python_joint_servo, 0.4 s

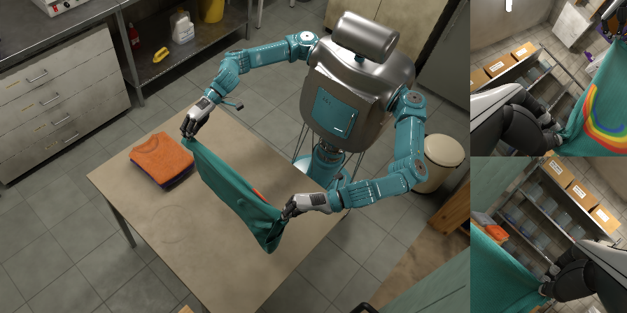R joints 95 29 -57 75 37 -66 38, 736 -212 394, 48 0 -88, 88 1 48, 0, tips 13 44 124, 18 56 124, 3 54 125. L joints 97 32 -56 55 93 -50 -23, 736 200 394, 43 -33 -84, -67 51 -54, 0, tips 14 -32 124, 21 -47 124, 3 -44 124. Torso joints 284. Base. Camera 1204 417 1381, -43 -39 -82, -70 72 2
right.servo_j([1.658, 0.514, -0.990, 1.305, 0.644, -1.160, 0.670])
right.gripper.move(0.000)
right.move_thumb(0.013, 0.044, 0.124)
right.move_index(0.018, 0.056, 0.124)
right.move_middle(0.003, 0.054, 0.125)
left.servo_j([1.687, 0.563, -0.980, 0.962, 1.630, -0.867, -0.409])
left.gripper.move(0.000)
left.move_thumb(0.014, -0.032, 0.124)
left.move_index(0.021, -0.047, 0.124)
left.move_middle(0.003, -0.044, 0.124)
torso.move(0.284)
base.move(0.000, 0.000, 0.000)

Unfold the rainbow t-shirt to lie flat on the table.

right.servo_j([1.678, 0.436, -0.991, 1.109, 0.623, -1.049, 0.612])
right.move_thumb(0.019, 0.075, 0.108)
right.move_index(0.020, 0.038, 0.117)
right.move_middle(0.005, 0.043, 0.120)
left.servo_j([1.705, 0.452, -0.953, 0.762, 1.628, -0.814, -0.515])
left.move_thumb(0.019, -0.062, 0.112)
left.move_index(0.019, -0.027, 0.114)
left.move_middle(0.005, -0.036, 0.120)
